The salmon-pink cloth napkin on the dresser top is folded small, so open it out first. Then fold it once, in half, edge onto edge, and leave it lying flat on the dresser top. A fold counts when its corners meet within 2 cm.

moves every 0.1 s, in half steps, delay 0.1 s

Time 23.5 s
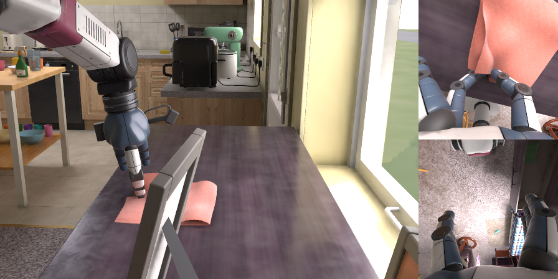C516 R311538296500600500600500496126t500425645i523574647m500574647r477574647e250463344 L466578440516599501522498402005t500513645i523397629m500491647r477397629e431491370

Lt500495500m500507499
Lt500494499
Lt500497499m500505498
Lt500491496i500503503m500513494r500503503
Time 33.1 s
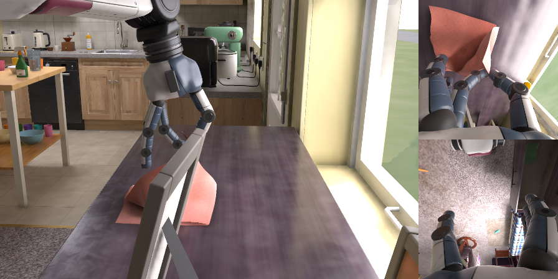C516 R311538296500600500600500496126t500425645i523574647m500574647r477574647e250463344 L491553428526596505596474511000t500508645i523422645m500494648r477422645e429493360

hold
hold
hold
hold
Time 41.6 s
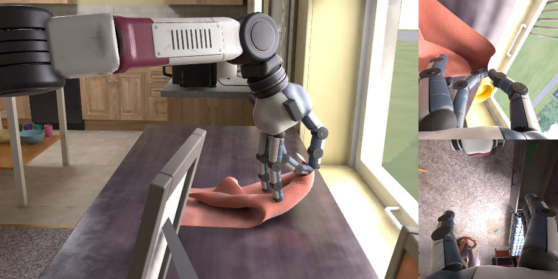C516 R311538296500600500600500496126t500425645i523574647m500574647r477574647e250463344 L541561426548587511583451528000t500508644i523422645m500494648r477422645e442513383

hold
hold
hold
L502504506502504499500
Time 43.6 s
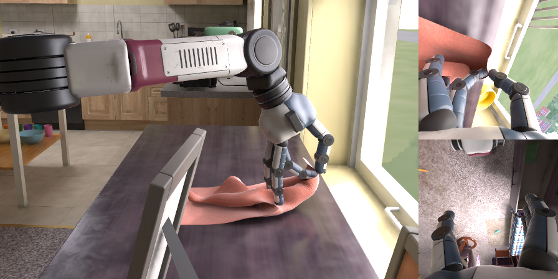C516 R311538296500600500600500496126t500425645i523574647m500574647r477574647e250463344 L545566432551585510584448514002t500511644i523413641m500492646r477413640e443520392

Li500488491r500489492
Lt500507500m500493500r500492494
Lm500498500r500494495
hold
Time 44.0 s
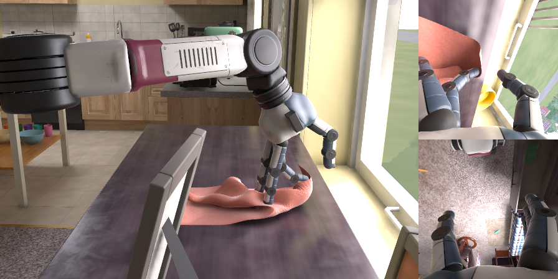C516 R311538296500600500600500496126t500425645i523574647m500574647r477574647e250463344 L545566432551585510584448514034t500527645i523398630m500475647r477399631e443520392

hold
hold
L506500500502502499500e501514504
L511500504505504496500
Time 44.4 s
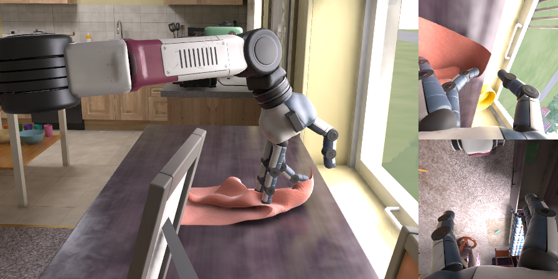C516 R311538296500600500600500496126t500425645i523574647m500574647r477574647e250463344 L545566432551585510584448514035t500527645i523398630m500475647r477398629e443520392

L516498507505504493500
L518494506504504492500
L518488509505504490500
L515478508507504489500
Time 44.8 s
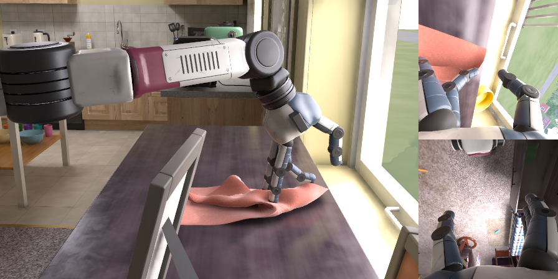C516 R311538296500600500600500496126t500425645i523574647m500574647r477574647e250463344 L548565434555583511582444510035t500527645i523398630m500475647r477397629e444523394

L504464507505506493500e502500493
L486450509504506502500e502502499
L462440514502506512500e501502504
L439440512498506520500e501500504
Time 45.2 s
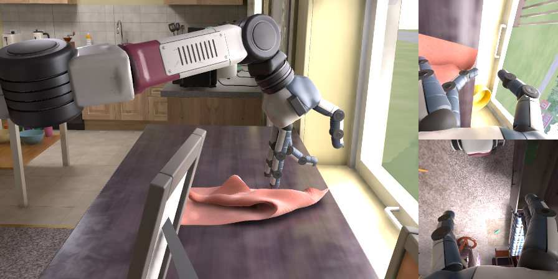C516 R311538296500600500600500496126t500425645i523574647m500574647r477574647e250463344 L547557435557581512581442504035t500527645i523398630m500475647r477397629e444523394

L420456510496506527500e501498489
L407476508496506529500e499496474
L401492507496506529500e499494467
L399502507495504528500e497496463
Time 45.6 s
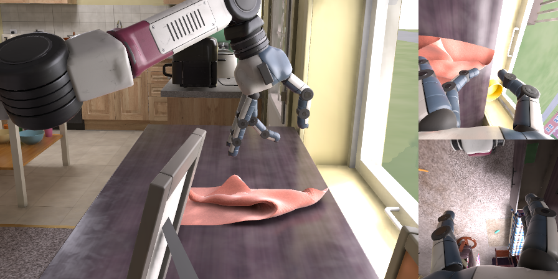C516 R311538296500600500600500496126t500425645i523574647m500574647r477574647e250463344 L530548438542590509591458501035t500527645i523398630m500475647r477397629e443522391

L399508507495504528500
L399512507496504529500
L400518509496506529500
L403526509495504528500
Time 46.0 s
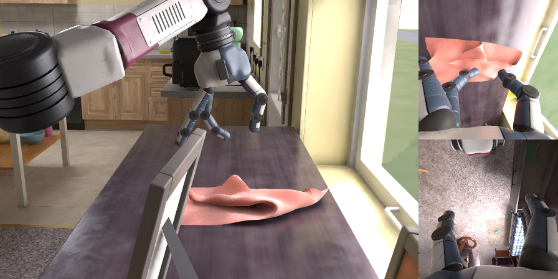C516 R311538296500600500600500496126t500425645i523574647m500574647r477574647e250463344 L509550439525597505597475499035t500527645i523398630m500475647r477397629e443521383

L405536512496504527500
L411544512496504527500
L422542510497502524500
L436536507497502518500
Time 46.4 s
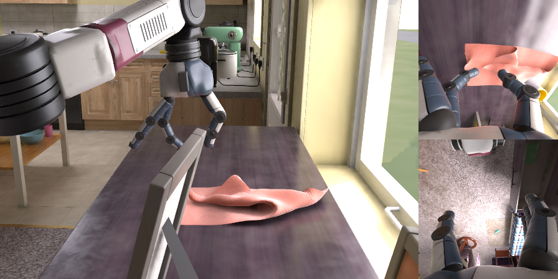C516 R311538296500600500600500496126t500425645i523574647m500574647r477574647e250463344 L489558442509600502600491497035t500527645i523398630m500475647r477397629e442521378

L451528507499502514500
L464520504499502511500
L480512501
hold
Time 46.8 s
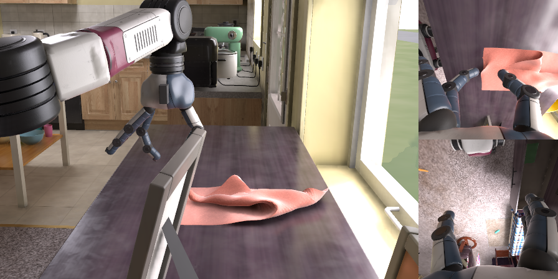C516 R311538296500600500600500496126t500425645i523574647m500574647r477574647e250463344 L480563443501600500600499495035t500527645i523398630m500475647r477397629e441521375

hold
hold
L494506505500500506500
L488512510500500513500
L482518515501498517500
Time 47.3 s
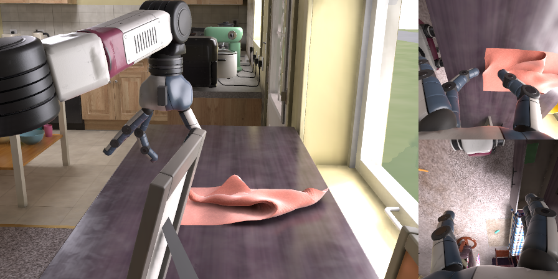C516 R311538296500600500600500496126t500425645i523574647m500574647r477574647e250463344 L479563443499600500600501495035t500527645i523398630m500475647r477397629e441521375

L477522519503498519500
L476526521502500521500
L479528518501500520500
L488530513502500514500
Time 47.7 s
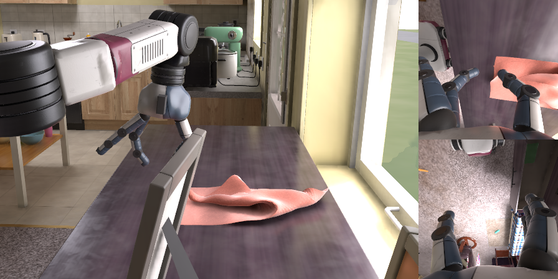C516 R311538296500600500600500496126t500425645i523574647m500574647r477574647e250463344 L474568447485599502599515496035t500527645i523398630m500475647r477397629e442522379

L495528507
L498524501
L500516500
L502510499
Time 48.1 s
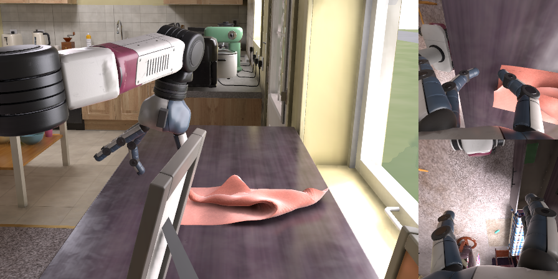C516 R311538296500600500600500496126t500425645i523574647m500574647r477574647e250463344 L472574449479598502598521496035t500527645i523398630m500475647r477397629e442523381

hold
L500500500
hold
hold
hold
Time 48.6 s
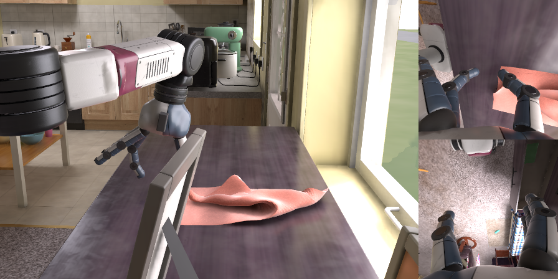C516 R311538296500600500600500496126t500425645i523574647m500574647r477574647e250463344 L472575449479598502598521496035t500527645i523398630m500475647r477397629e442523381

L503502500
L506506500
L506508500
L503508500
L500508500
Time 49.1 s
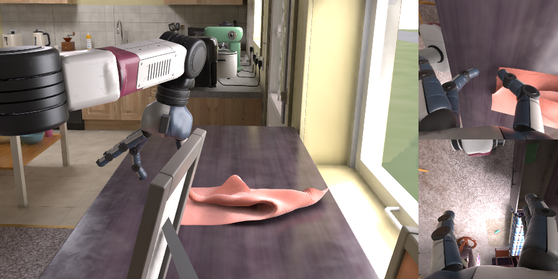C516 R311538296500600500600500496126t500425645i523574647m500574647r477574647e250463344 L473576449479598502598521496035t500527645i523398630m500475647r477397629e442523381

L500508500
L500506500
L500506500
L500500500
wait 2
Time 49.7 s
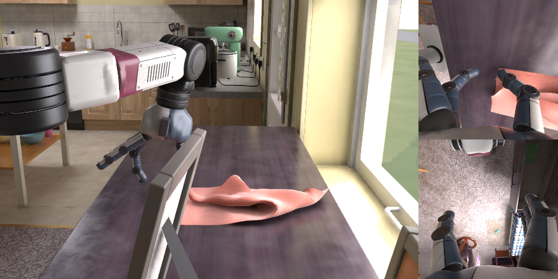C516 R311538296500600500600500496126t500425645i523574647m500574647r477574647e250463344 L473577449479598502598521496034t500526645i523398630m500475647r477397629e442523381

hold
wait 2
L498500501
L494502502
L491502505
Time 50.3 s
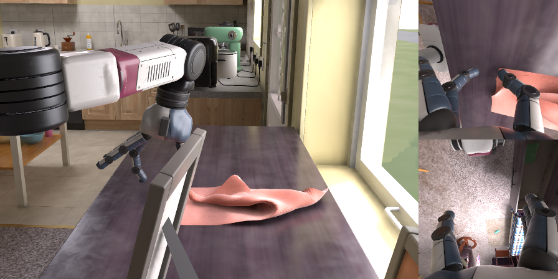C516 R311538296500600500600500496126t500425645i523574647m500574647r477574647e250463344 L473577449479598502598521496034t500527645i523398630m500475647r477397629e442523381

L488504508
L483502511
L478500514t500500501
L476500515
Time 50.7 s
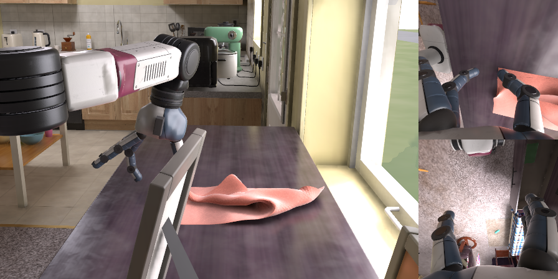C516 R311538296500600500600500496126t500425645i523574647m500574647r477574647e250463344 L470577451479598502598521496034t500527645i523398630m500475647r477397629e442523381

L473500515
L473500515
L474498516
L474498516
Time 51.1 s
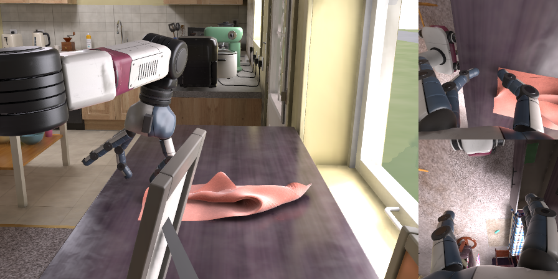C516 R311538296500600500600500496126t500425645i523574647m500574647r477574647e250463344 L465577454479598502598521496034t500527645i523398630m500475647r477397629e442523381

L476500515
L475500513t500500499
L473502515
L473502515
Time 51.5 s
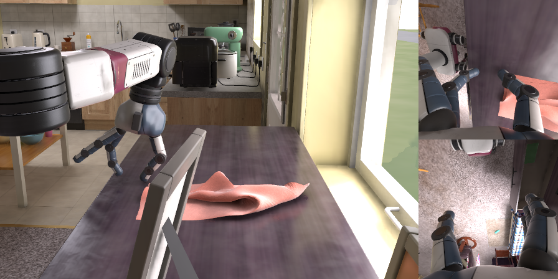C516 R311538296500600500600500496126t500425645i523574647m500574647r477574647e250463344 L459577457479598502598521496034t500527645i523398630m500475647r477397629e443523382

L474504516
L476502515
L479502512
L482504510
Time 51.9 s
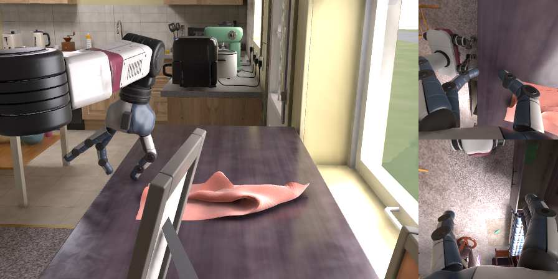C516 R311538296500600500600500496126t500425645i523574647m500574647r477574647e250463344 L454577461479598502598521496034t500527645i523398630m500475647r477397629e443524383

L487504506
L491504505
Lt500500501
hold
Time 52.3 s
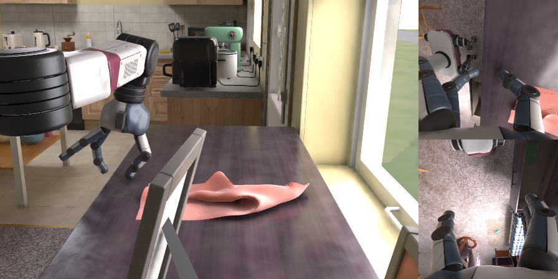C516 R311538296500600500600500496126t500425645i523574647m500574647r477574647e250463344 L452577462479598502598521496034t500526644i523398630m500475647r477397629e443524384

hold
L506494498t500501501
L515486493
L525482487
L534482482
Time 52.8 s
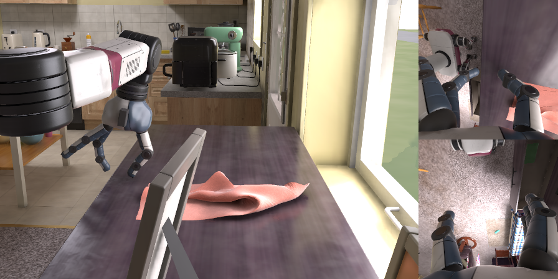C516 R311538296500600500600500496126t500425645i523574647m500574647r477574647e250463344 L454576461479598502598521496035t500527645i523398630m500475647r477397629e443524384

L541488481t500499499
L541494481
L537500482
L530504485500500500500
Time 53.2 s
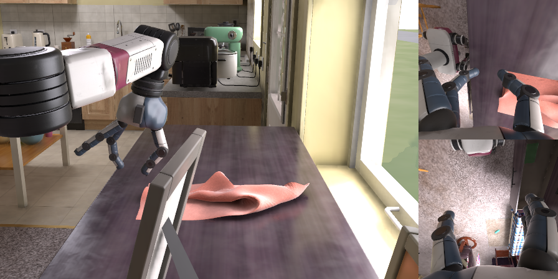C516 R311538296500600500600500496126t500425645i523574647m500574647r477574647e250463344 L462573457479598503598521496034t500526645i523398630m500475647r477397629e443524383

L521508490
L513510494
L506508498
L503504500
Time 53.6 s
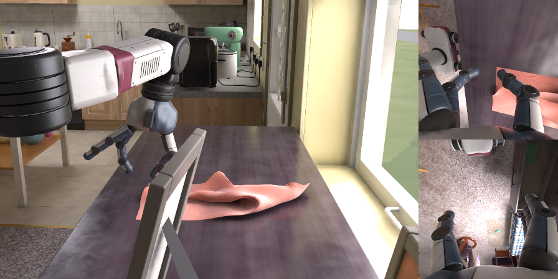C516 R311538296500600500600500496126t500425645i523574647m500574647r477574647e250463344 L466575455478598503598522496034t500526645i523398630m500475647r477397629e443524383

hold
L500500500
hold
L502502496
L503506495
L503506495
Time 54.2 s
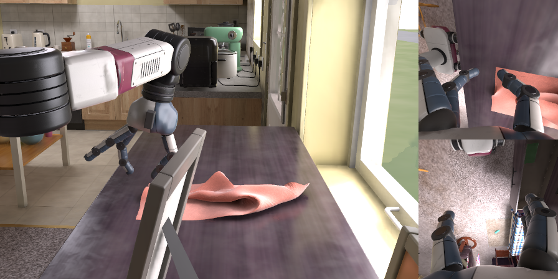C516 R311538296500600500600500496126t500425645i523574647m500574647r477574647e250463344 L466575455479598503598521496034t500526645i523398630m500475647r477397629e443524383

L500506497
L500508500
L500508500
L500506500
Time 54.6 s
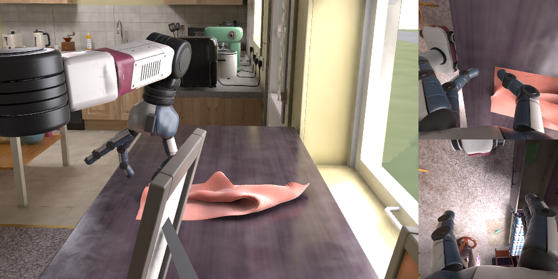C516 R311538296500600500600500496126t500425645i523574647m500574647r477574647e250463344 L466577454479598502598521496034t500526645i523398630m500475647r477397629e443524382

L500506500
L500500500t500501501
hold
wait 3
Lt500501500
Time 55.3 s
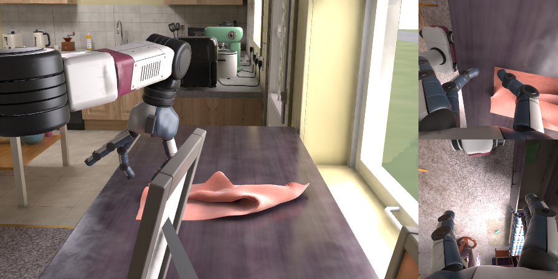C516 R311538296500600500600500496126t500425645i523574647m500574647r477574647e250463344 L467577454479598503598521496034t500526645i523398630m500475647r477397629e443524382

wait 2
L498502501t500502500
L493502504
L485502507
L478500514
L470500517
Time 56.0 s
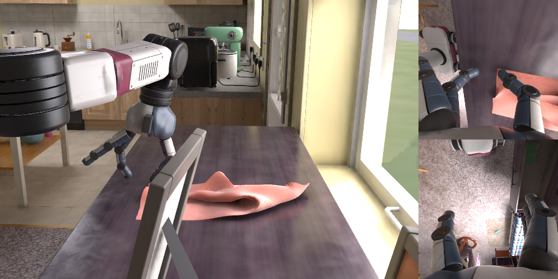C516 R311538296500600500600500496126t500425645i523574647m500574647r477574647e250463344 L465577455479598502598521496035t500528645i523398630m500475647r477397629e443524382

L466498518t500500501
L466496518
L467496517t500499500
L467498517
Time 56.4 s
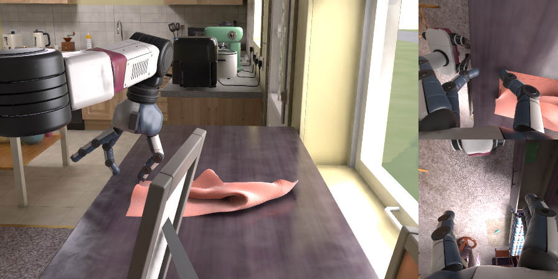C516 R311538296500600500600500496126t500425645i523574647m500574647r477574647e250463344 L458577459479598502598521496036t500528645i523398630m500475647r477397629e443524383

L469502516
L472502516
L478502511
L485502507
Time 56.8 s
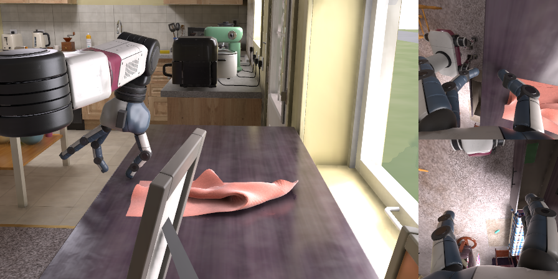C516 R311538296500600500600500496126t500425645i523574647m500574647r477574647e250463344 L451577462479598502598521496035t500527645i523398630m500475647r477397629e443524384

L493502504
hold
hold
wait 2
L506478498499504498500
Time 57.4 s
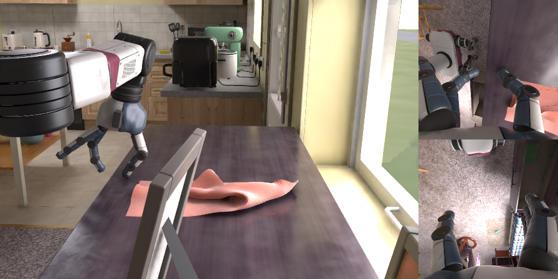C516 R311538296500600500600500496126t500425645i523574647m500574647r477574647e250463344 L450577463479598503598521496034t500527645i523398630m500475647r477397629e443524385

L514458491498512494500
L528446477495530491500
L540446461492548488500
L548456452490558488500
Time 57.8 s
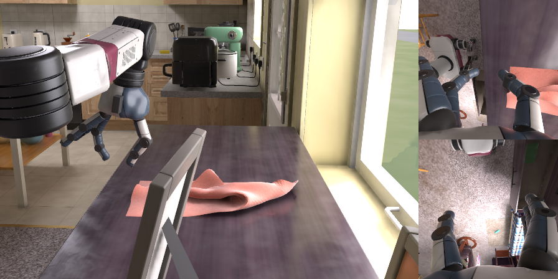C516 R311538296500600500600500496126t500425645i523574647m500574647r477574647e250463344 L454568460484599503597517481034t500527645i523398630m500475647r477397629e443524383

L548468449491560489500
L551476449491562489500
L554484449492564491500
L557492452494564492500
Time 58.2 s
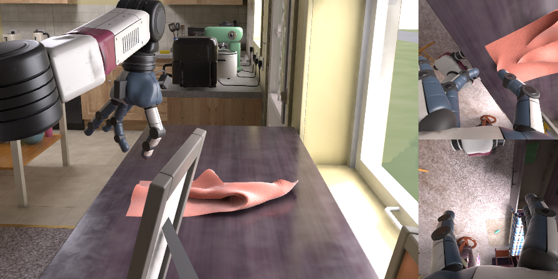C516 R311538296500600500600500496126t500425645i523574647m500574647r477574647e250463344 L465562449493600502579507440034t500527645i523398630m500475647r477397629e442522376

L556500455495562494500
L550502463496554493500
L543502467496544493500
L532502476498532494500
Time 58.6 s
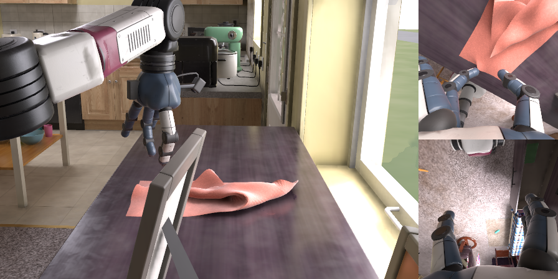C516 R311538296500600500600500496126t500425645i523574647m500574647r477574647e250463344 L476561440498600501547502412034t500527645i523398630m500475647r477397629e440521372

L523502483497524497500
L514502491499514498500
hold
hold
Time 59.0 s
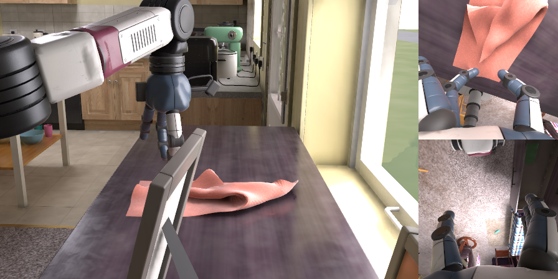C516 R311538296500600500600500496126t500425645i523574647m500574647r477574647e250463344 L480562437499600500533500406034t500527645i523398630m500475647r477397629e440520371

hold
L501510502500504500500
L501522504500512500500
L501532507500516500500
L501536510500520500500
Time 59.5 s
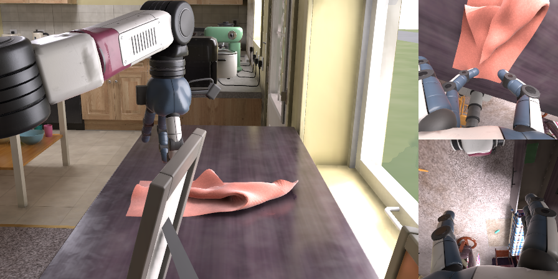C516 R311538296500600500600500496126t500425645i523574647m500574647r477574647e250463344 L481564437500600500530500405034t500527645i523398630m500475647r477397629e440521371

L502540509500518500500
L501540507499516498500
L501534504502510499500
L501528504502506499500
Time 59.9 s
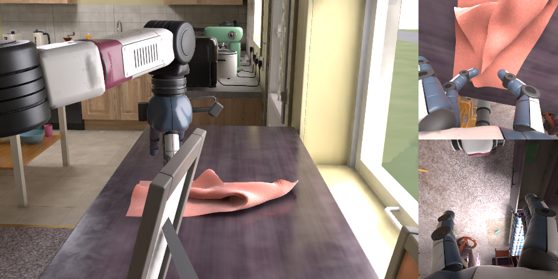C516 R311538296500600500600500496126t500425645i523574647m500574647r477574647e250463344 L481572439500600499517499401034t500527645i523398630m500475647r477397629e440521371

L501520502500504500500
L498514501
hold
L500502500
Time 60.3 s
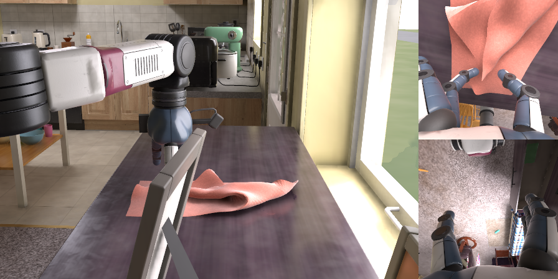C516 R311538296500600500600500496126t500425645i523574647m500574647r477574647e250463344 L481577439500600500514500401034t500527645i523398630m500475647r477397629e440521371

hold
hold
L504500502t500496500m500504500
L507500502t500495500m500505500
L508500501t500495500m500505500
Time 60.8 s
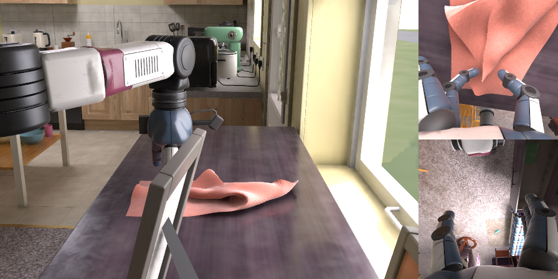C516 R311538296500600500600500496126t500425645i523574647m500574647r477574647e250463344 L481577440500600500514500401033t500527645i523398630m500476647r477397629e440521372

L506500500t500495500m500505500
L503500500t500495500m500505500
Lt500495500m500505500
Lt500495500m500505500
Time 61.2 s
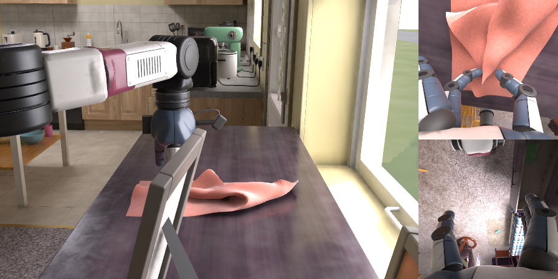C516 R311538296500600500600500496126t500425645i523574647m500574647r477574647e250463344 L482577440500600500514500401021t500521645i523398630m500482647r477397629e440521372

Lt500495500m500505500
Lt500495500m500505500
Lt500495500m500505500
Lt500495500m500505500
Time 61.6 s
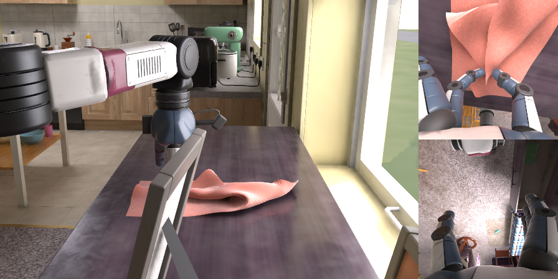C516 R311538296500600500600500496126t500425645i523574647m500574647r477574647e250463344 L482577440500600500514500401010t500515645i523398630m500487647r477397629e440521372

Lt500495500m500505500
Lt500495500m500505500
Lt500495500m500506500
Lt500494500m500507499
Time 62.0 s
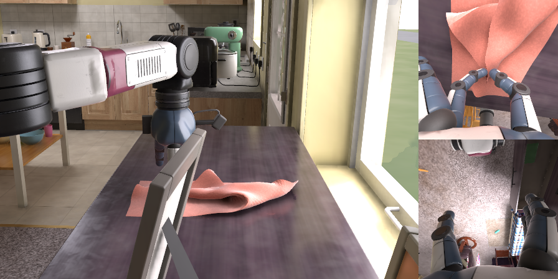C516 R311538296500600500600500496126t500425645i523574647m500574647r477574647e250463344 L482577440500600500514500401002t500511645i523398630m500491647r477397629e440521372

Lt500494500m500508499
Lt500494500m500506499
Lt500495498m500508497
Lt500490495i500502501m500517492r500504504
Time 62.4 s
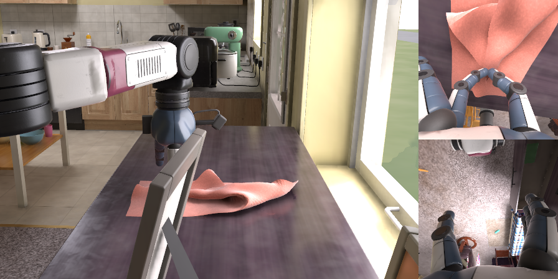C516 R311538296500600500600500496126t500425645i523574647m500574647r477574647e250463344 L482577440500600500514500401000t500507647i523398630m500493649r477397629e440521372

Lt500485492i500505504m500524487r500506505
Lt500484492i500507506m500525486r500506505
L500498500i500506505r500506505
L502488499t500485493i500504503r500506505
